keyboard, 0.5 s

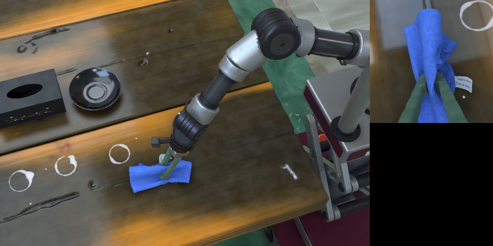R -31 1571 783, -30 95 -11, -32 0 95, 5. Camera 2354, 2 85 52, 100 -2 0

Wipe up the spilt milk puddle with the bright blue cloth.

> d16 w1 l1 z2
